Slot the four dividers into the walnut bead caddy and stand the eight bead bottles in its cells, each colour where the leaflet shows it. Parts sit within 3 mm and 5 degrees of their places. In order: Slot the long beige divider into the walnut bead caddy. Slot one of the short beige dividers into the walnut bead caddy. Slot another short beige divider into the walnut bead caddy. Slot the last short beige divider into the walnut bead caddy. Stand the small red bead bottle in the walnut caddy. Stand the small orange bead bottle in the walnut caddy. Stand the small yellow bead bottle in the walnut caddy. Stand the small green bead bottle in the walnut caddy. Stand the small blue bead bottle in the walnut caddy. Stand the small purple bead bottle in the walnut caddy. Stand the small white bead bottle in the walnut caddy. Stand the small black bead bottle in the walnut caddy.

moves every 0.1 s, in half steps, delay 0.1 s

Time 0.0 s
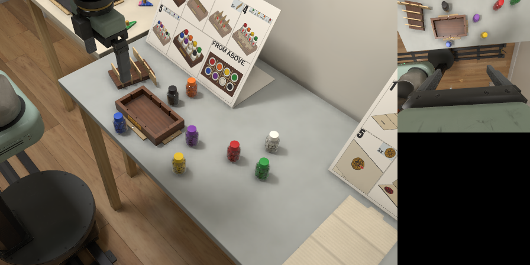C550 R454627403500600500568500426110e371572439

hold
B500497500
B500489500
B500477500
B500466500
B500457500
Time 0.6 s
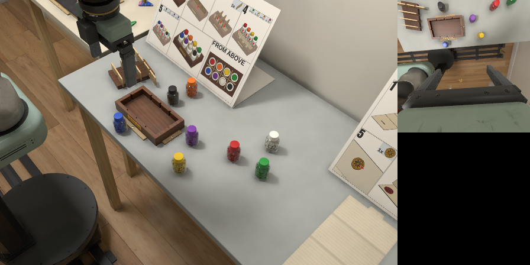C550 R458627398500600500568500426110e374572435

B500449500
B500442500
B500438501
B499436501
B499436500
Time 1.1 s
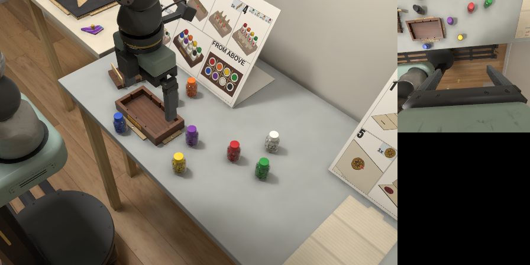C550 R479627376500600500568500426110e394572414

B500438500
B500441500
B500447500
B500454500
B500463500
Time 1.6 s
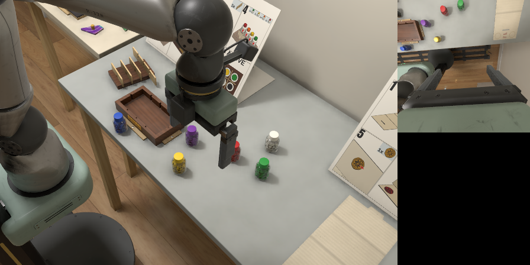C550 R501627351500600500568500426110e416572389

B500472500
B500483500
hold
hold
hold
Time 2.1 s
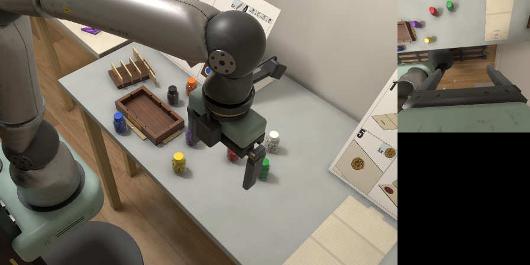C550 R508627344500600500568500426110e425572379

hold
hold
hold
R500506500
R500518500e500518500
R500534500e500536500
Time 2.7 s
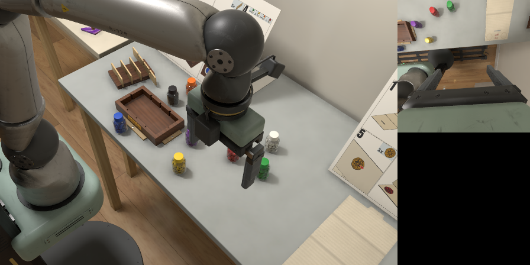C550 R508628344500600500568500426110e425572379

R500546500e500544500
R500550500e500542500
R500546500e500540500
R500540500e500540500
R500534500e500540500
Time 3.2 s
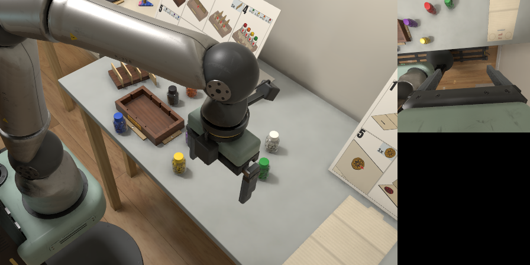C550 R508640344500600500568500426110e425583379

R500522500e500536500
hold
hold
hold
hold
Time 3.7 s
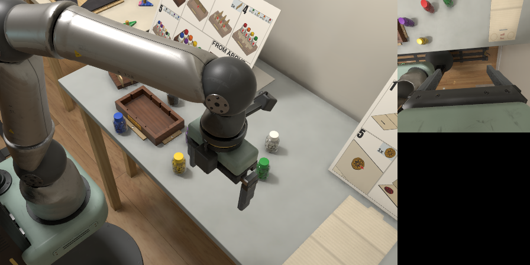C550 R508644344500600500568500426110e425589379

hold
E507501
E528504
E554507
E570509
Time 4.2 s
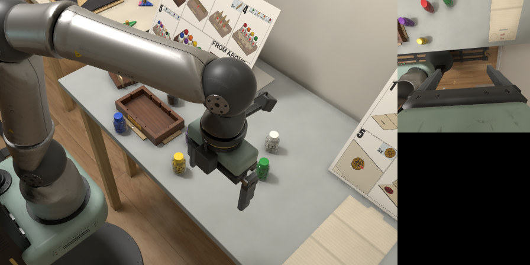C550 R508645344500600500568500426110e425589379

E564508
E541505
hold
hold
hold
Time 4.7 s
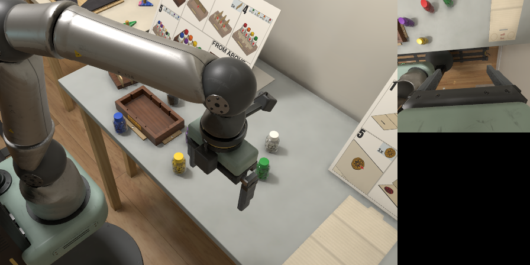C550 R508645344500600500568500426110e425589379

hold
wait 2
R494502519500494500496
R485506544500488500489
R473508569500482500500
R467510586500478500493
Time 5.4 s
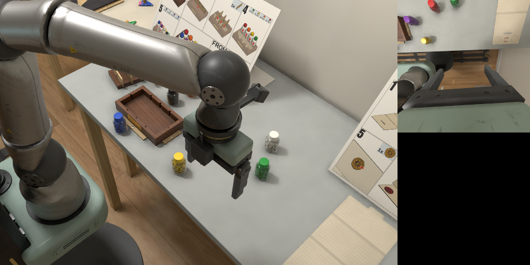C550 R506646350500600500572500431099e422589380

R464512598500474500500
R463512600500474500492
R462512597500474500500
R462512597502474501493
R463512600502474501500
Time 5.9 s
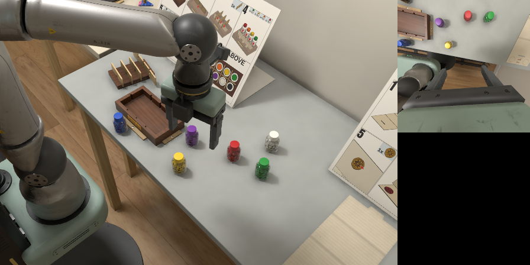C550 R496649377500600499587499450077e406588382

R464512598500474500492
R464512598500474500500
R464512598502474501493
R462512597502474501500
R462512599502474501492
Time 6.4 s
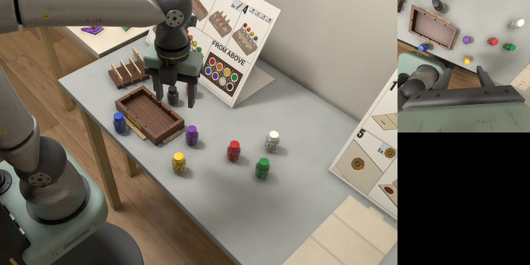C550 R486652405500600500597500474062e399588382

R463512600500474500500
R464514598500474500493
R464514598502474501500
R464512598502474501492
R464512598500474500500
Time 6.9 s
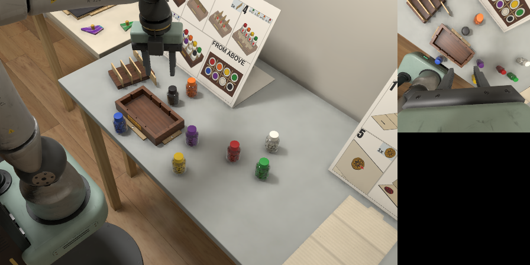C550 R476656432500600500600500499039e400588382

R464514598500472500493
R462516597502474501500
R462520597502474501492
R464524598502474501500
R465528596500474500496
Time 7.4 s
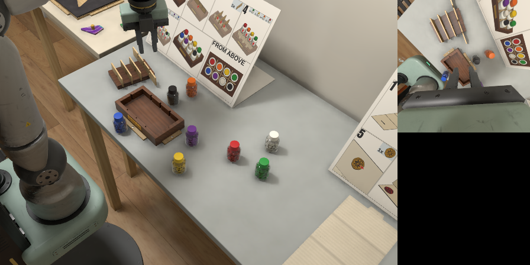C550 R466661460500600500597500524024e409588388

R465534592500474500500
R466544588502474501500
R472558575502478501500
R479568561502484501500
R488562536502492501500e533512528
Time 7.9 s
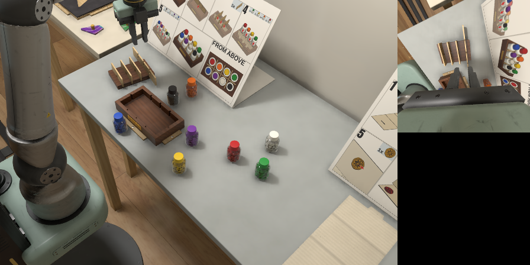C550 R457673483500600499589501546020e423590402

R496548514501498498500
R500534500
R498524499
R501516498
R500512500
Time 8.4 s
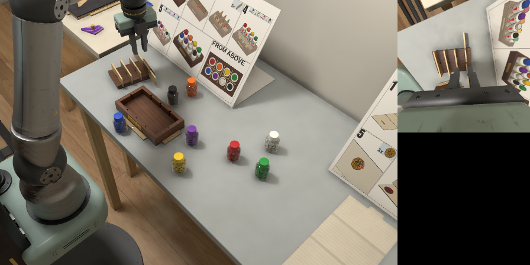C550 R456684486500600500588500548020e428593407

hold
hold
hold
R507520503500498500500
R510540507500498500496
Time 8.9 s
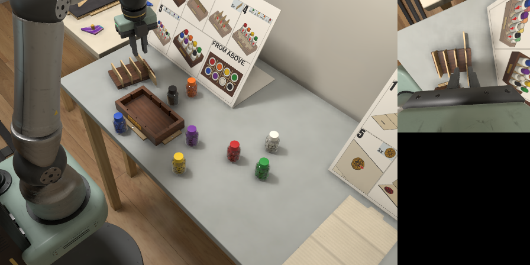C550 R456686487500600500588500548020e428593407

R508552506
R503552503500500500496
R504540502
R502524501
R498510499
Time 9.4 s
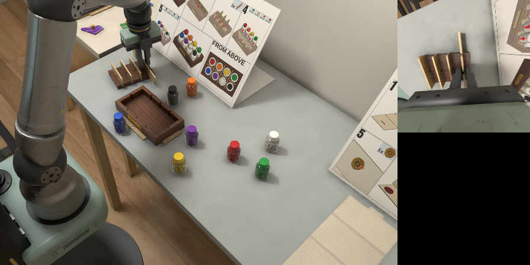C550 R458698488500600500587500549012e434596412

hold
hold
R500500500500500500488
hold
hold
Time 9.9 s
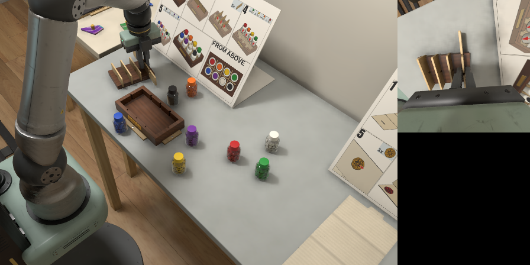C550 R458699488500600500587500549003e434596412

hold
hold
hold
R502480501
R500456500
R500432491500498500500
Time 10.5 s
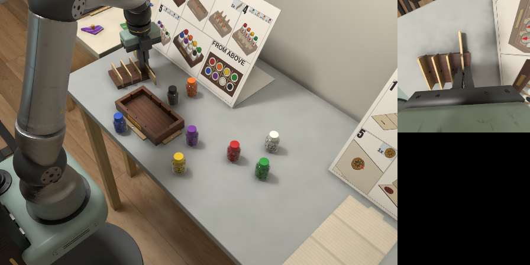C550 R458697488500600500587500549003e433596412

R504422476500494500500
R510438445500492500500
R513464418500490500500
R515484404499488502500
R517496400499486502500
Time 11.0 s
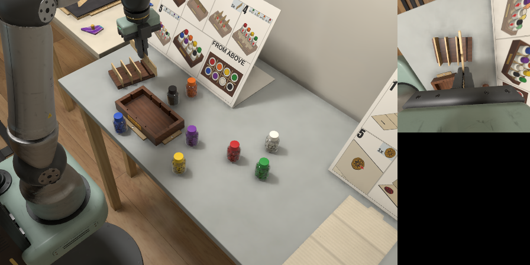C550 R459681476500600500584499554003e423590400

R518502398498488499500
R516502397498488499500
R515506399500488500500
R516512406500488500500
R512526431498490499500
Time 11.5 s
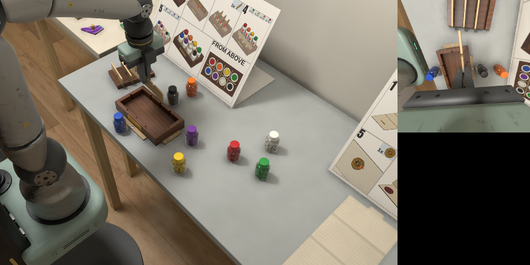C550 R464681448500600501577499564003e406588387

R506536457
R502534481
R502528495500498500500
R500520500
R500512500
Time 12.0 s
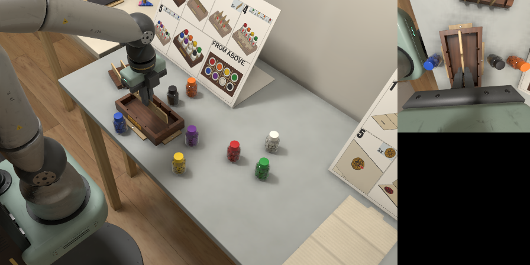C550 R465689437500600500574500567003e405588386

R499506502
hold
R500500500
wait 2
R500502500
R502506501
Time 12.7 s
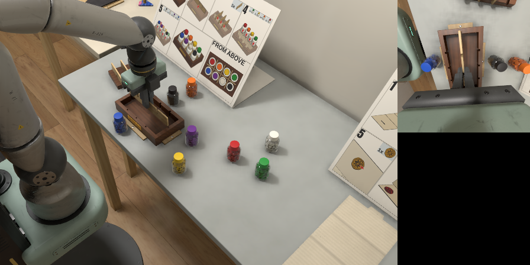C550 R465691437500600500574500568003e406588386

R502508501
R500508500
R498512499
R498518499
R500522500
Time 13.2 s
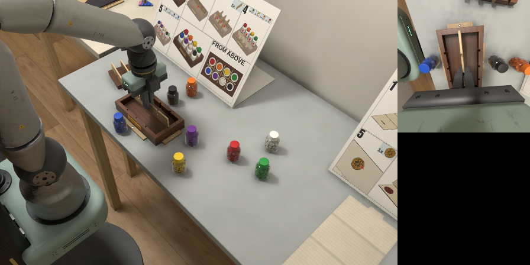C550 R466693437501600500574500568003e407588387

R500518500
R500516500
R500512500
hold
hold
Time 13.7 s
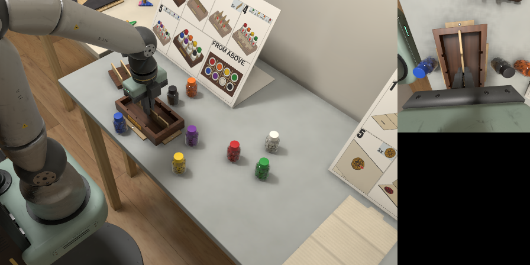C550 R466698437500600500574500568003e410588388

R500502500
hold
R500502500498500499514
R500502500498500499511
hold
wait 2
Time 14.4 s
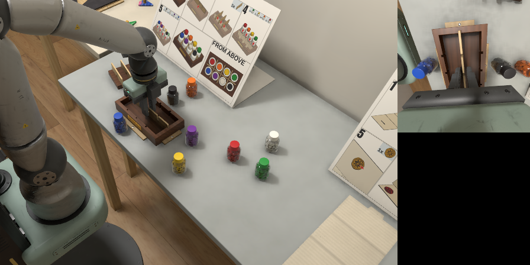C550 R466698437500600500574500568014e410588388

hold
R500478500
R498454504500502500500
R487436518500506500500
R474432539500508500505
R457450562500510500500
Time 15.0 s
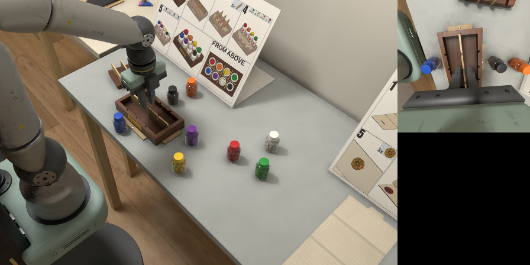C550 R464689439500600500575500566014e405588386

R446476579500512500500
R441494587499512502500
R438500588499512502500
R438502588502512501500
R439502586502510501500
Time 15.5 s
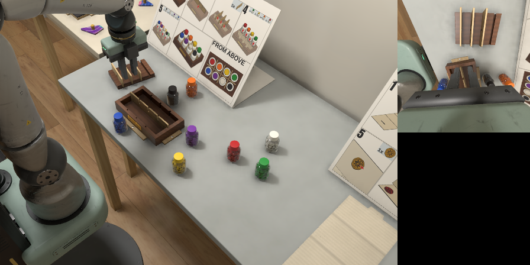C550 R450682460500600499582500557019e408588389

R444510580500510500500
R450522572500510500500
R465530548502508501500
R484532526
R494528508
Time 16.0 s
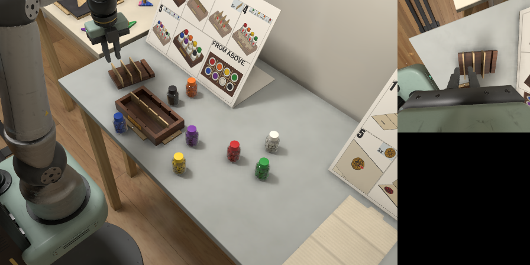C550 R436686480500600499587500549019e418590400

R499520502
hold
hold
hold
R500500500
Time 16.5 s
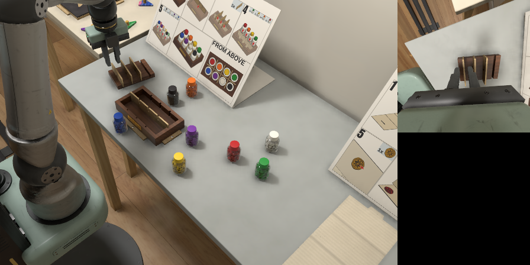C550 R435691481500600500587500549019e420590402

R500502500
R500512500
R500524500500500500503
R500530500e519506511
R500530500500500500489
R502522501
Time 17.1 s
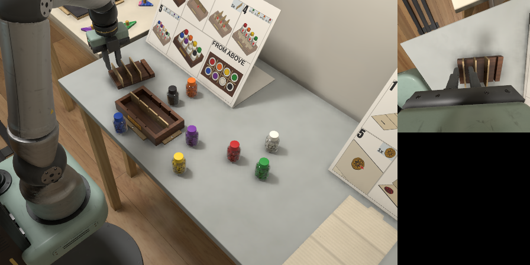C550 R435695481500600500587500549022e423591404

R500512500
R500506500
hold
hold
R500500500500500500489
